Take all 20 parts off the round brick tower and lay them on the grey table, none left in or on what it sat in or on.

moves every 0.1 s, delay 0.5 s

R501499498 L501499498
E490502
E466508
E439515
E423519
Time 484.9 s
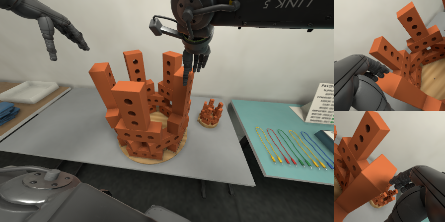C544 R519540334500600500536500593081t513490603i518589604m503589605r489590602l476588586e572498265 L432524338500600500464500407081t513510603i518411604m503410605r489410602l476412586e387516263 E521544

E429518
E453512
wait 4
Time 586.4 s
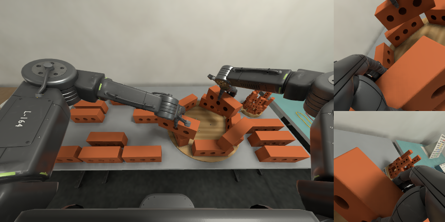C549 R582609372501600500584499554053t515509605i517575605m503575605r489574602l477573591e598540296 L514609331501600500452500412053t514494605i518428605m503428605r489429602l477430592e430541309 E500549

Rt499544485l501497501
Lt500456487l500503500
R493499498500499500500 L494499501500499501500
R483499496500496500500 L484500505500498501500
R468500493500493500500 L470500511500496500500
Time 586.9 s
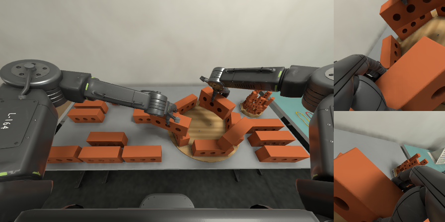C549 R573609370500600500581500559053t514509605i518575605m503575605r489574602l478574591e595538297 L507609334501600500454500411054t513494604i518428606m503428605r489429602l477430592e423541307 E500549

R454501490500489500500 L456501517500495500500
R442502488500486500500e478498512 L446501521500493500500t500456487l501504501e462500482
R435502487499484500500e469492514 L439501524499492500500e460499479
R432502486499484500500e463488515 L436501525499492500500e461499476
R431502486499483500500e461491515 L435501526499492500500e464501475
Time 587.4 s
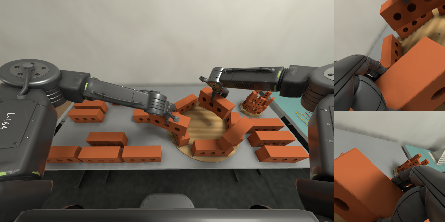C549 R571609370500600500580500560053t513509605i518575605m503575605r490575603l477575591e595538297 L505609335500600500455500411054t513494604i518428606m503428605r490429602l477430591e422540306 E500549

R431503486499483500500e461497514 L435501526500492500500l500503500e468501476
R431503486500483501500e461500513 L436501526500492501500
R432503486500484501500 L436501526500492501500
R432503486500483501500 L436501526499492501500
R432503485499483501500 L436501526499491501500
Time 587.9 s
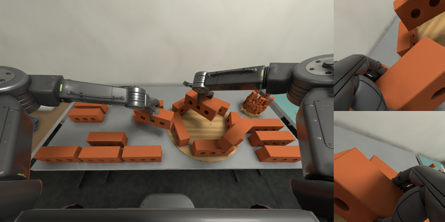C549 R548610366500600499567500575053t513509605i518575605m503575605r490575603l477575591e586535302 L483610344500600499464499407054t512494604i518428606m503428605r490428602l477429592e407540299 E500549

R432503485499483501500e457507507 L436501525499491501500l500505501
R432504486499483501500e455507505 L436501525500491500500
R432505486500483501500i499475497r501494499l501497501 L436501525500492500500
R433510486500483501500e456522503 L438506525500492501500
R435516486500483501500e461535502 L441514525500492501500l501503500
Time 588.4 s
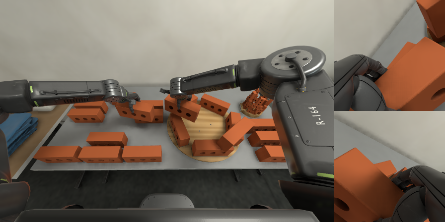C549 R519612360501600499546501589053t512509605i518575605m503575605r490575603l478575591e569535308 L456611356500600498475498403054t512494604i518428606m503428605r490428602l477429591e395541289 E500549

R442528488500484501500e467552501 L453529520500492501500e506515509
R451540490500484501500e473563498 L469545513500494501500e509520513
R465549492500485501500e480567495 L485556506500496501500e512523516
R480554494501487501500e490565491 L496559501l500505501e513527517
R492552497501491501500t501543485r501493500l500497501e495557489 L500554499e513527515
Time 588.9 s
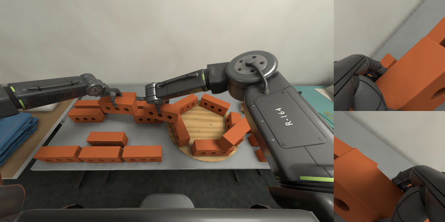C549 R490614355501600498523502597053t512509605i518575605m503575605r490575602l478575591e551539310 L429612368501600496487496401054t512494604i518428606m503428605r490428602l477430592e390544284 E500549

R499546498e497548488 L502546498e513525513
R502537499e496538489 L503537498
R502528499e497529490 L502528498
R503519499e497519493 L502518498l500503500
Re498511496
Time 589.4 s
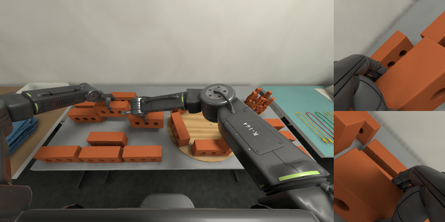C549 R470630351501600497500503600053t512509605i518575605m503575605r490575602l478576591e540562309 L415630374501600495495495400054t512494604i518428606m503428605r490428602l477429591e393552288 E500549

hold
R502501499 Ll500505501
hold
hold
hold
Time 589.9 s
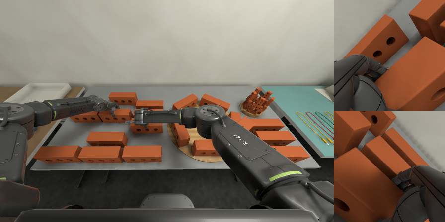C549 R469646351501600497496503600053t512509604i518575605m503575605r490575602l477576591e539578305 L415646374500600495495496400054t512494604i518428606m503428605r490428602l477429592e397560291 E500549

L502499499l501503500
L503499499
L504499499
hold
Rt503544485m501487498r500493500l500498501 Lt501456487l500505501
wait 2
Rt501530493i500484499m500491499r500496500l500499500 L501498499t500470494i500517498m500509498r500504500l500503500
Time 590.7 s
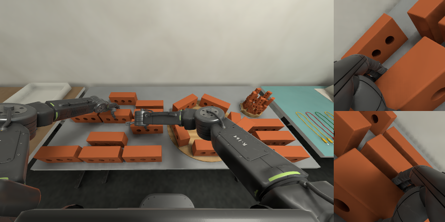C549 R469647351501600498496502600054t512509604i517574605m503575605r490575602l477576591e539579305 L416647374500600496495496400054t512494604i518428606m503428605r490428602l477429591e398560292 E500549

R502500500t500507500i500496500m500498500r500499500e500505498 Lt500493500i500504500m500502500r500501500l500501500
R502499500t500499500i500501500m500501500r500501500l500501500e499507498 L501497499t500501500i500499500m500499500r500499500l500499500
R502497499t500499500i500502500m500502500r500502500l500502499e501508497 L501495498t500501500i500498500m500498500r500498500
R502491499t500500499i500503500m500503500r500503500e503507498 L501491498t500501500i500498500m500498500r500497500l501499500
R502483498500500500500t500498499i500505500m500505500r500505500l499505498e505505499 L501485498t500501500i500497500m500497500r500497500l500497500
R502471497500497500500t500490499i500509500m500509500r500509500l499507497 L502477498501497500500t500506499i500494500m500494500r500494500l500495499
R502460493500494500500t500485500i500508500m500512500r500511500l499511495 L502470498501495500500t500504500i500494500m500494500r500494500
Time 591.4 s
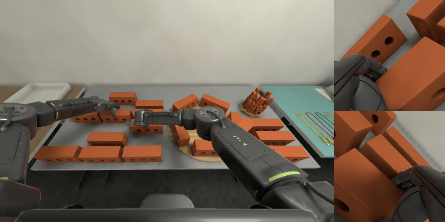C549 R469647351501600498496502600055t512507604i518575605m503575605r490575602l477576591e539579304 L416647374500600496495496400055t512495604i518428605m503428605r489428602l477429591e398560292 E500549

R505453480501488500500t501486499i500507499r500509500e524470514 L502468499500489500500t500507500i500491500m500490500r500491500l500493498
R508452464501483501500i500504499r500506500l499508496e531454518 L502467500500484501500t500509500i500493500m500489500r500491500l500491496
R512456450501480500500l499504498e533445517 L503467502501479501500t501508499i500493499l500491496
R514461441499479500500t500499500r500501500e530445512 L505468503502477501500i500496499r500494500l499493496
R515464438499479500500e525450507 L510472508502477501500l499495497
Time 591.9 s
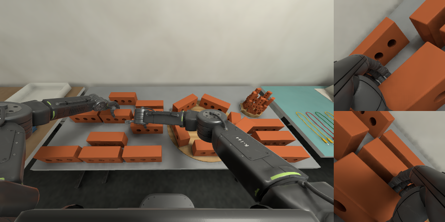C549 R469642351501600497495503600065t512503604i518581606m503581605r490580602l478578590e541581304 L416642374500600496496496400063t512499604i518424606m503424605r489424602l477426591e396558291 E500549

R515466437499479500500e523460503 L514480514502477501500
R515468439499480500500e520460501 L516493518501477501500e517499515
R514470443499480499500e515461499 L517505520501477501500e534508527
R512475453499484499500e510467498 L516513518501479501500
R509481464499488499500e508478498 L514515515501482501500
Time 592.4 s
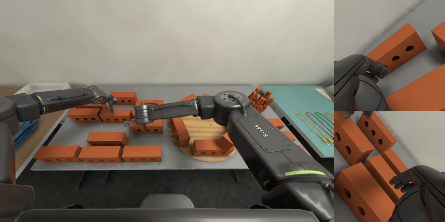C549 R472623337500600500473500596081t513489603i518589604m503590605r490591602l477588586e553564310 L417629374501600497519497402081t513510603i518412605m503411605r489412602l477415588e394551289 E500549

R506489477499493500500 L510510508501488501500
R503495488 L505505503
hold
hold
hold
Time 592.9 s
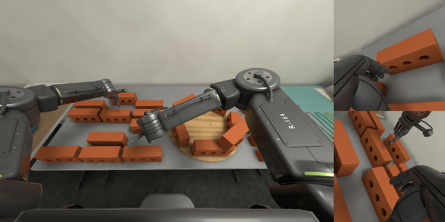C549 R477610313500600501447499585081t513489603i518589604m503590605r490590602l476588586e561547311 L422627382501600499550499414081t513511603i518412605m503411605r489410602l477415587e405552298 E500549

hold
hold
hold
R502499499
R503500499
hold
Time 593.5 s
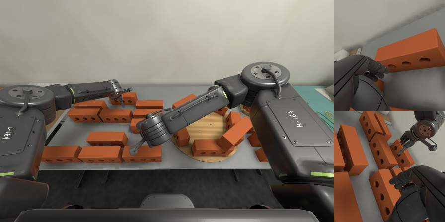C549 R478607307500600500441500581081t513489603i518589604m503590605r490590602l476588586e563544310 L425629384500600500559500419081t513511603i518412605m503411605r489410602l477414587e410554301 E500549

R502500499
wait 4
B500497500
B501489500
B503480500
B504471500
B505462500
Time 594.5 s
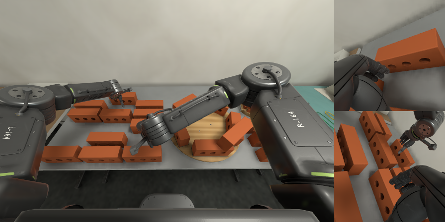C549 R479607307500600500442500581081t513489603i518589604m503590605r490590602l476588586e563544310 L424629384500600500559500419081t513511603i518412605m503411605r489410602l477413587e410554301 E500549

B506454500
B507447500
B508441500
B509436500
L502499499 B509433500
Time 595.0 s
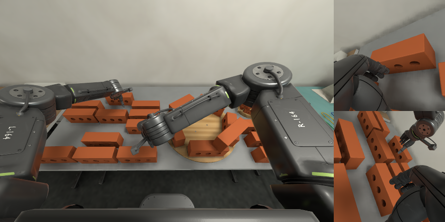C549 R480607308500600500442500581081t513489603i518589604m503590605r490590602l476588586e563544310 L425630384500600500559500419081t513511603i518412605m503411605r489410602l477413586e409554301 E500549

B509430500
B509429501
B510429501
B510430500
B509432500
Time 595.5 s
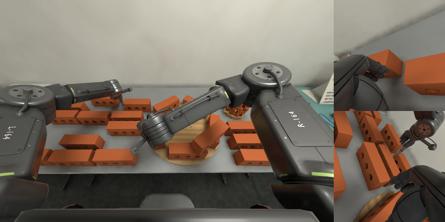C549 R479607307500600500442500581081t513489603i518589604m503590605r490590602l476588586e560544310 L425629384500600500559500419081t513511603i518412605m503411605r489410602l477413586e407554301 E500549

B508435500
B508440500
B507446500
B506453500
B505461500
